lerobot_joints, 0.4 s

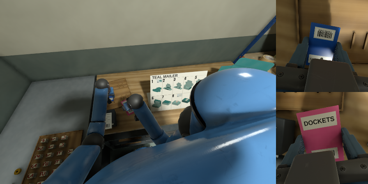R joints -13 -8 139 -6 -107 10, 418 -160 130, 42 0 -91, 0 -100 0, 79. L joints -30 32 77 -3 -94 11, 601 -73 82, 25 -8 -96, -32 -95 0, 54. Torso joints 711. Base. Camera 94 -38 768, 51 -30 -81, -51 -86 0
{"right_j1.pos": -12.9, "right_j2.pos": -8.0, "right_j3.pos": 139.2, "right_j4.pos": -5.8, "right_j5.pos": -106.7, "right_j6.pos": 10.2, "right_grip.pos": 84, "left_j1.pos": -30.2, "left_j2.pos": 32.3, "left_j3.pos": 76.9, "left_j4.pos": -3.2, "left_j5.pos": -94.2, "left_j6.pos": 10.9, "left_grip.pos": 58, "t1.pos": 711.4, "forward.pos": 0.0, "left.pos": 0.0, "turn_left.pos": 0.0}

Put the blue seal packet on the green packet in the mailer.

{"right_j1.pos": -13.1, "right_j2.pos": -8.0, "right_j3.pos": 139.3, "right_j4.pos": -5.9, "right_j5.pos": -106.8, "right_j6.pos": 10.3, "right_grip.pos": 74, "left_j1.pos": -29.3, "left_j2.pos": 26.9, "left_j3.pos": 95.2, "left_j4.pos": -3.9, "left_j5.pos": -106.1, "left_j6.pos": 10.4, "left_grip.pos": 47, "t1.pos": 711.4, "forward.pos": 0.0, "left.pos": 0.2, "turn_left.pos": 0.0}
